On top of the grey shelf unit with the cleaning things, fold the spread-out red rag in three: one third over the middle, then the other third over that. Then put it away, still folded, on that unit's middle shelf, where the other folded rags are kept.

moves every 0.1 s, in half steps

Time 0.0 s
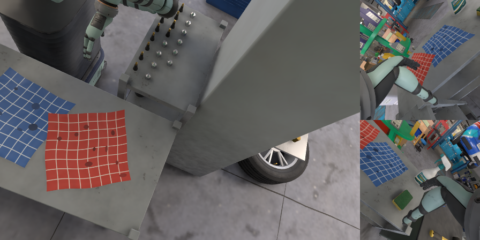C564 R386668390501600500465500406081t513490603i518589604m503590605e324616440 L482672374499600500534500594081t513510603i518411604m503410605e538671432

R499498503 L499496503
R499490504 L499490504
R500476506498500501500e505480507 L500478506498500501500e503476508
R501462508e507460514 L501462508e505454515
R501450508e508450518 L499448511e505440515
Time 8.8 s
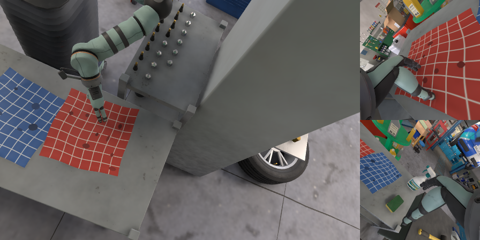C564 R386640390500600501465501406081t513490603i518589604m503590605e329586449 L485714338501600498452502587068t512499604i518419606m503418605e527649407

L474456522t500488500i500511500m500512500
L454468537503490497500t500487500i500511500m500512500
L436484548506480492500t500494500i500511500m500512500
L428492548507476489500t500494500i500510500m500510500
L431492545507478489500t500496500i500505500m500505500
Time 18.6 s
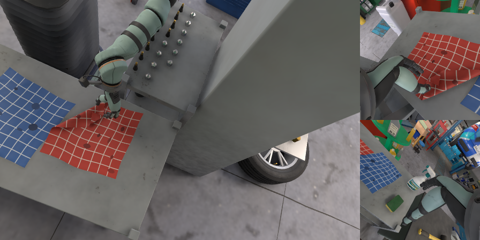C564 R386640390501600501465501406081t513490603i518589604m503590605e329586449 L491702332458591507435465568033t513484605i517438605m504437605e530642412

L470494481490532484500
L471494483490532484500
L468494481491530486500
L468496481491530486500
L471496483490532484500
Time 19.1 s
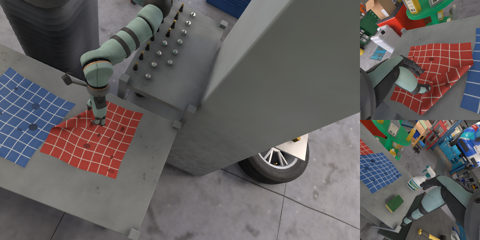C564 R386640390501600501465501406081t513490603i518589604m503590605e329586449 L483702326474596509455480587033t513484605i517438605m504437605e526649406

L471496483490532484500
L471496483491530486500
L470496481489530487500
L471496483489532487500
L471496483490532484500
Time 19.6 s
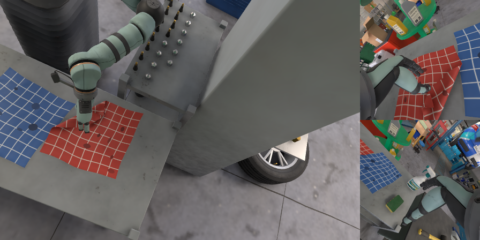C564 R386640390501600501465501406081t513490603i518589604m503590605e329586449 L476702320491599506481493598033t513484605i517438605m504437605e522654401

L471496483490530484500
L471496483491530486500
L471498483491532486500
L471500483490532484500
L469500483490530484500
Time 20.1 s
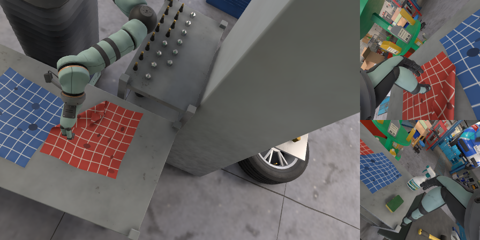C564 R386640390501600501465501406081t513490603i518589604m503590605e329586449 L468702314506600498511502599033t513484605i517438605m504437605e517658397

L471502485491530486500
L471504485489532487500
L471506483488532485500
L471506483490530484500
L471506485491530486500
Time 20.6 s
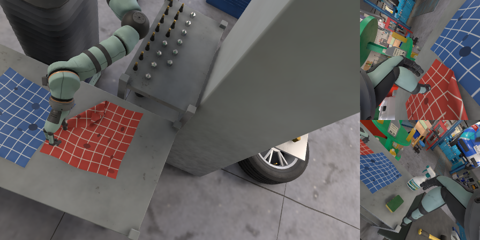C564 R386640390501600501465501406081t513490603i518589604m503590605e329586449 L461705309518597485540506592033t513484605i517438605m504437605e511662393

L471508485491530486500
L473510484490532484500
L473510484490532484500
L471510485491530486500
L474508486491528486500
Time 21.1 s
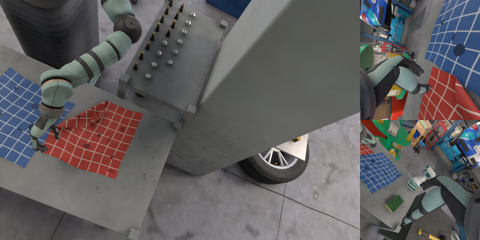C564 R386640390501600501465501406081t513490603i518589604m503590605e329586449 L454708303525592471566506575033t513484605i517438605m504437605e506665390

L484504491493518492500
hold
hold
L499494504500500500500
hold
L499500503500502500500
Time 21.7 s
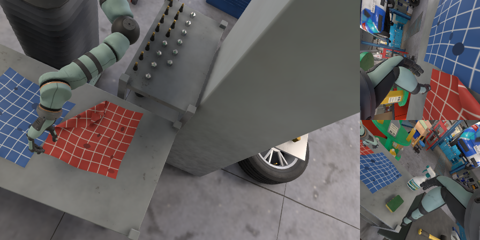C564 R386640390500600501465501406081t513490603i518589604m503590605e329586449 L453709302525591468570506571033t513484605i517438605m504437605e504666389

L498522505503510501500
L498542507505518502500
L500540506503514501500
L499526504500506500500
L499512504
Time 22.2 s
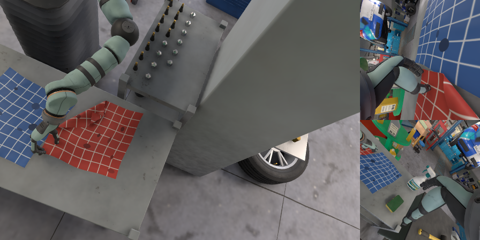C564 R386640390501600501465501406081t513490603i518589604m503590605e329586449 L452717302521592467576505564034t512484605i517438605m504437605e504669390

hold
L501504502i501500500
Lt502501500
Lt502497500i501503500m500502500
L503504503t502495500i501505500m500505500
L504504505499500503500
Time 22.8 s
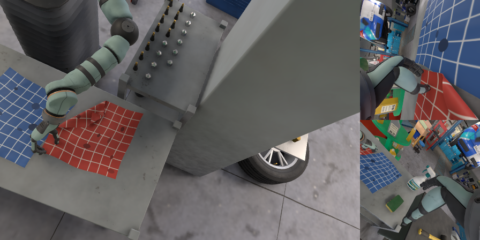C564 R386640391501600501465501406081t513490603i518589604m503590605e329586449 L452717303521592467576506564031t511482604i517438605m504439605e504669390

L504504505t501495500i500506500m500505500
L506504504t501495500i500506500m500505500
L506504504498500501500t502495500i500506500m500505500
L506504504499500503500t501495500i500507500m500505500
L505504507499500503500t501495500i501507500m500505500
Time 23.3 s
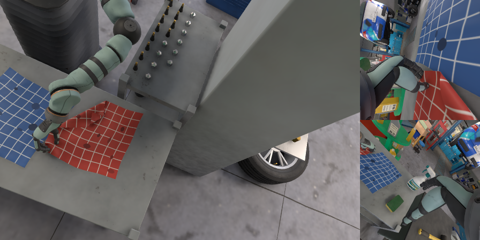C564 R386640391501600500465501406081t513490603i518589604m503590605e329586449 L453717303519592465576508564018t511477605i517445606m504447605e506669392

L505506507497500503500i501507499m500505500
L506506506498500505500t501495500i501508499m500505500
L506506506498498505500t501495500i500508499m500505500
L506506506495498504500t501495500m500505500
L506504504495500504500t502495500i500506500m500505500
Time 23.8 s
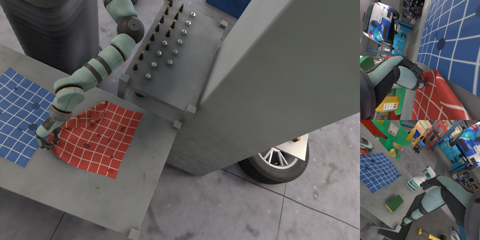C564 R386640391501600500465501406081t513490603i518589604m503590605e329586449 L454717305515591462576514564004t511470605i518453606m504454605e509670394

Lt502495500i500506500m500505500
L503502501t501495500i500507499m500505500
L501500502t501495500i500507498m500505500
L501498502502500499500i500503499m500502499
L502490499506500494500t501492498i499506498m500504498
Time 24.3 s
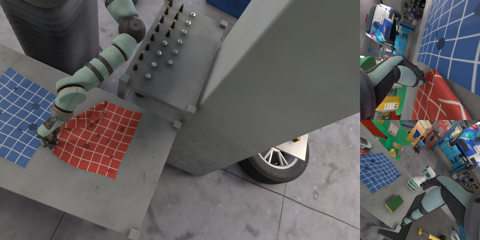C564 R386640390501600501465501406081t513490603i518589604m503590605e329586449 L455717305514591461576516563000t512467606i519457606m503458607e509670395

L506482498511500488500t502486495i498510496m500507496
L509466495512496498500t502485495
L513456494510494511500t502490496i499508497m501504498
L523452492509492520500t502492497i500507497
L531456491509490526500
